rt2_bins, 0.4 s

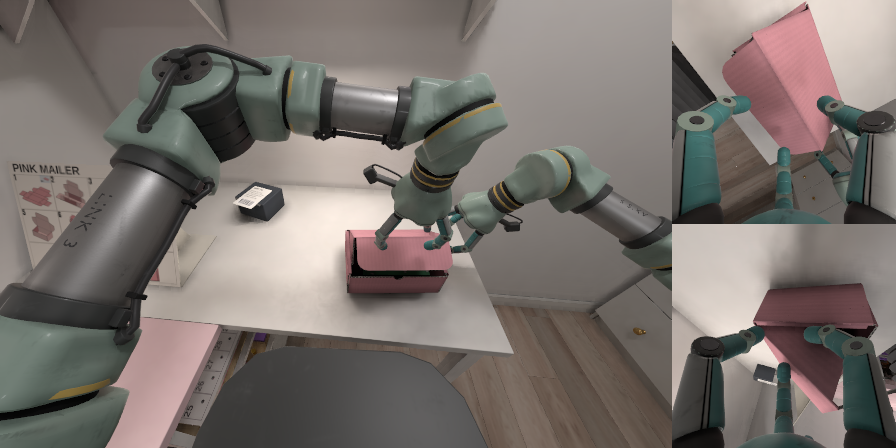R 528 -240 122, 26 42 -87, -81 59 4, 52, tips 0 -34 147, 30 17 146, -30 17 147. L 439 -119 205, 25 1 -97, 97 5 25, 84, tips 0 50 147, 43 -25 146, -43 -25 146. Base. Camera 109 1 518, 75 4 -67, 5 -100 0

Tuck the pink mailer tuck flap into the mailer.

0 128 128 128 128 128 128 166 128 128 128 128 128 128 128 128 128 128 130 101 128 128 128 103 128 128 128 128 128 128 128 128 128 128 128 128
